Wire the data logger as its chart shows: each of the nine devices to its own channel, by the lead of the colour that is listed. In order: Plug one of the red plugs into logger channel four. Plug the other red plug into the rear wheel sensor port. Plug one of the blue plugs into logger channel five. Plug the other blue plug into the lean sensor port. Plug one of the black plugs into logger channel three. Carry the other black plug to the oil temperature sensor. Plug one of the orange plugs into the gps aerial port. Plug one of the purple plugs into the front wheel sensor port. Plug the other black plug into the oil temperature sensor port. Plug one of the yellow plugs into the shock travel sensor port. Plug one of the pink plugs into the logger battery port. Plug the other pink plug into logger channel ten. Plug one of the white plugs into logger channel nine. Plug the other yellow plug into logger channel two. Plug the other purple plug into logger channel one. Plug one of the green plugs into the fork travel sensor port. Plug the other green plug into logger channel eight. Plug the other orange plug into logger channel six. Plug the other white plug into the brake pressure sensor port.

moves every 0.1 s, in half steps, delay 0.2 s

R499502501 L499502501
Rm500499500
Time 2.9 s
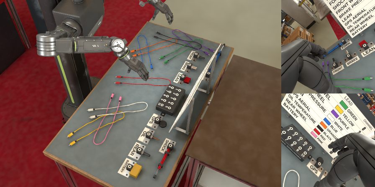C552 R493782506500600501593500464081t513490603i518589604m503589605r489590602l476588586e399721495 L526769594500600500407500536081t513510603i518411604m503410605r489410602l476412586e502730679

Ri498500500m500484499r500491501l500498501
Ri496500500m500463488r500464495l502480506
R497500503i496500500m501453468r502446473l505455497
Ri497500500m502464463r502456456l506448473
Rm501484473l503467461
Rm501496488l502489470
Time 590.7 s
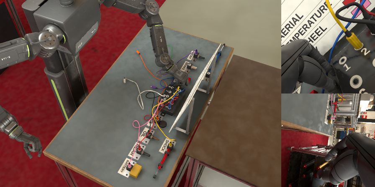C552 R377809411514571431598500519012t513522605i513557605m506536562r492534556l482533550e340705450 L555839531526595484419530551015t510492607i516466602m505463558r492465551l483466546e509764610

L490470516e500482534
L482454516
L476442521t502494499i498495502m500500501r500501501
L476446521t503495499m500500502r500501503l500501502
L482464516m500500503r500501503l500501503
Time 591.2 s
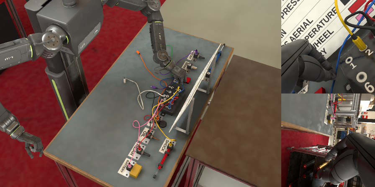C552 R378808411513571431598500519012t513522605i513557605m506536562r492534556l482533550e340705451 L552831534529594482420534550000t510468606i515462604m505463558r492465551l483466546e509760617

Lm500500503r500500503
hold
Ll500500501
Lm500500501r500500501
hold
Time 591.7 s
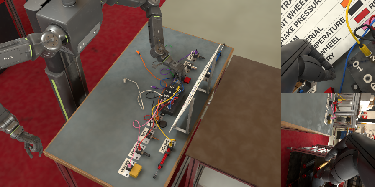C552 R378808411513571431598500519012t513522605i513557605m506536562r492534556l482533550e340704451 L550826536529594482420534550000t510468606i514460605m505464561r492466555l482467549e509757621

hold
hold
hold
hold
L499506501
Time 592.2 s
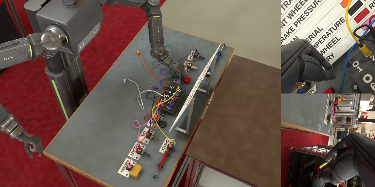C552 R378808411513571431598500519012t513522605i513557605m506536562r492534556l482533550e340704451 L550826536529594482420534550000t510468606i514460605m505464562r492466555l482467550e509757621

hold
hold
hold
L500508503
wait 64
L494500503500502500500i500498501
L489492503501506501500t502500499i499494501
L482486504501512501500t502507499i498488501
L476480504503520503500t502510499i498485501
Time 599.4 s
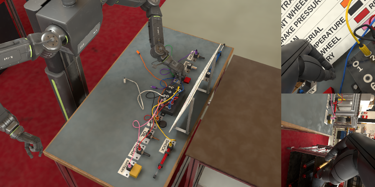C552 R378808411513571431598500519012t513522605i513557605m506536562r492534556l482533550e340705450 L550825536529594482421534550000t510467606i514458605m505464562r492466555l482467550e509757622

L472484506503530506500i499490500e504462524
L467488507506536508500
L466492506506542508500
L465498504508544508500t500501500
L463504503508546508500i500499500
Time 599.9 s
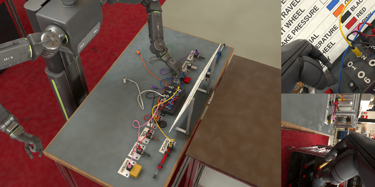C552 R378808411513571431598500519012t513522605i513557605m506536562r492534556l482533550e340704451 L544821536522595480431530566010t513477605i513445606m505463562r492466555l482467550e509750626

L462506501508546508500
L462508501508546506500
L460510500508546506500
L460510500511546506500
L463512500511546506500
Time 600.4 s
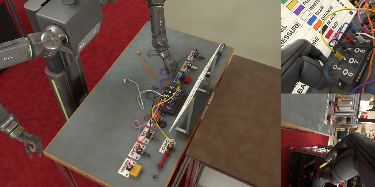C552 R378808411513571431598500519012t513522605i513557605m506536562r492534556l482533550e340704450 L535821536510598481456522587011t513477605i513444606m505463562r492466555l482467550e512742627

L465512501511546503500
L466514503511546503500
L463516503511546503500
L462518501513546501500
L462518501514546500500
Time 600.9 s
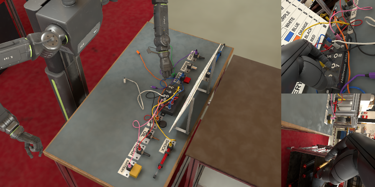C552 R378808411513571431598500519012t513522605i513557605m506536562r492534556l482533550e340704451 L527822536503599486485514598011t513477605i513444606m505463562r492466555l482467550e517734620

L466516500513546499500
L467522501513544499500e516476436
Re500496503 L467530501510542499500
L470538501510536499500
L476540499507530499500
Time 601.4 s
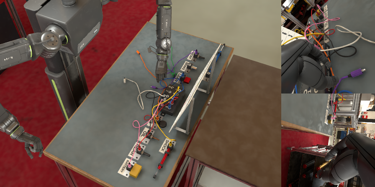C552 R378809411513571431598500519012t513522605i513557605m506536562r492534556l482533550e340705450 L519826536499600494519506598011t513477605i513444606m505463562r492466555l482467550e522726606

L483540500504520499500
L490532501503510500500
L496520501
hold
L500504503
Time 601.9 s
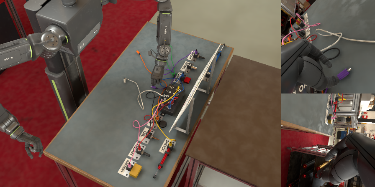C552 R378809411513571431598500519012t513522605i513557605m506536562r492534556l482533550e340705450 L515834536499600500539501592011t513477605i513444606m505463562r492466555l482467550e523730598

hold
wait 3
L499498501
L499496501
hold
hold
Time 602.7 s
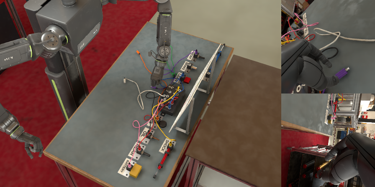C552 R378809411513571431598500519012t513522605i513557605m506536562r492534556l482533550e340705450 L515835536499600500539500592011t513477605i513444606m505463562r492466555l482467550e523730597

hold
L501506501
L501512501
L503520500
L501528499
L500532500
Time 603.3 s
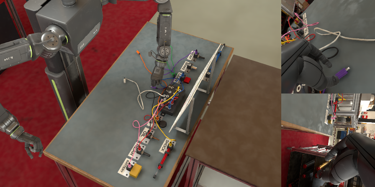C552 R378809411513571431598500519012t513522605i513557605m506536562r492534556l482533550e340705450 L515836536499600500539500592011t513477605i513444606m505463562r492466555l482467550e523731597

L501532501
L500526503
L499520501
L499516501
L499514501499502499500e497510506
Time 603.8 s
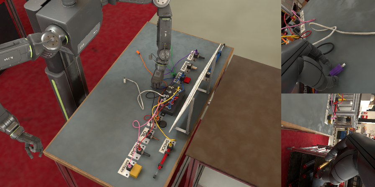C552 R378809411513571431598500519012t513522605i513557605m506536562r492534556l482533550e340705450 L515841535499600500539500592011t513477605i513444606m505463562r492466555l482467550e522737596

hold
hold
hold
Lt500497500i500503500
Lt500495500i500505500
